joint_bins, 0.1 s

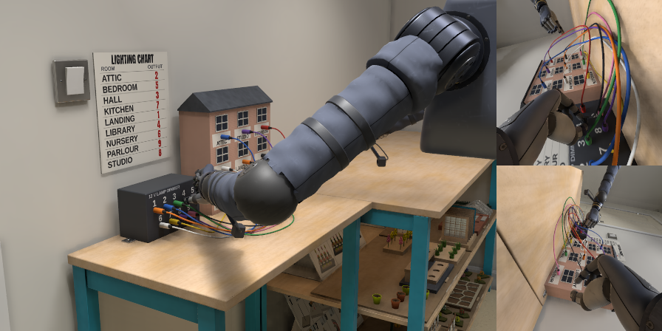R joints 48 73 -78 96 8 21 -8, 574 -308 889, 88 11 -46, -5 99 14, 6, tips 15 32 124, 16 62 126, 6 44 74, -10 40 66, -21 39 60. L joints 37 44 -62 91 -5 -3 -7, 643 139 860, 92 -4 -40, -4 98 -19, 1, tips 15 -34 123, 16 -57 124, 6 -44 73, -10 -40 65, -21 -39 59. Torso joints 695. Base. Camera -183 1057 1199, 57 -79 -21, -81 -58 -1

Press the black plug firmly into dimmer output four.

128 128 128 128 128 128 128 16 128 128 128 128 128 128 128 128 128 128 128 128 128 128 128 128 128 128 127 128 128 128 13 127 132 129 127 124 129 128 128 128 128 128 128 128 128 128 128 128 128 128
